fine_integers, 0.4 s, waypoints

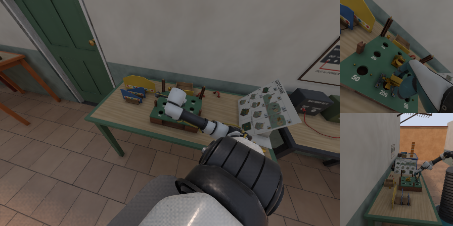R 383 -466 135, 0 0 -100, 48 -88 0, 11, tips 15 31 124, 25 57 126, 6 56 125, -10 43 56, -22 42 51. Base. Head -46 46. Camera 70 -63 665, 45 -50 -74, -72 -70 3
38343,-46554,13503,30414,7849,-18,1086,1477,3055,12397,2485,5702,12608,620,5579,12465,-1006,4330,5565,-2212,4212,5051,0,0,0,-7997,8006

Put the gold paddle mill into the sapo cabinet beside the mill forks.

38667,-46858,13173,29868,6592,333,0,1780,4842,11893,2216,4598,12239,598,4910,12110,-1017,4352,5555,-2159,4170,5077,-2,-10,2,-7990,8006
